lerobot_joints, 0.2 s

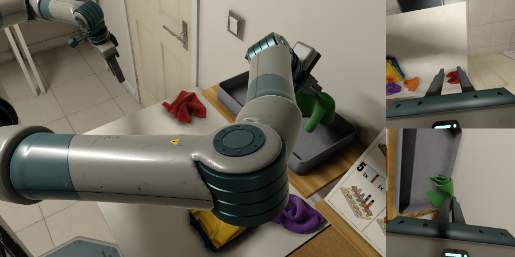R joints 114 49 -116 101 -119 52 -30, 796 -321 554, 73 1 -68, 67 10 73, 7. L joints 54 56 -61 135 63 -98 70, 484 272 343, 21 0 -98, 0 100 0, 40. Torso joints 942. Base. Camera 176 -716 1115, 37 58 -73, 84 -54 0
{"right_j1.pos": 113.7, "right_j2.pos": 49.4, "right_j3.pos": -116.3, "right_j4.pos": 101.3, "right_j5.pos": -119.3, "right_j6.pos": 51.5, "right_j7.pos": -30.1, "right_grip.pos": 6, "left_j1.pos": 54.1, "left_j2.pos": 55.9, "left_j3.pos": -60.9, "left_j4.pos": 134.5, "left_j5.pos": 63.2, "left_j6.pos": -97.8, "left_j7.pos": 69.8, "left_grip.pos": 32, "t1.pos": 942.4, "forward.pos": 0.0, "left.pos": 0.0, "turn_left.pos": 0.0}

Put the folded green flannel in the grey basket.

{"right_j1.pos": 111.6, "right_j2.pos": 49.7, "right_j3.pos": -116.4, "right_j4.pos": 101.7, "right_j5.pos": -126.8, "right_j6.pos": 49.7, "right_j7.pos": -20.5, "right_grip.pos": 4, "left_j1.pos": 54.2, "left_j2.pos": 55.9, "left_j3.pos": -60.8, "left_j4.pos": 134.6, "left_j5.pos": 63.3, "left_j6.pos": -97.9, "left_j7.pos": 69.9, "left_grip.pos": 32, "t1.pos": 941.6, "forward.pos": -0.2, "left.pos": 0.2, "turn_left.pos": 0.0}
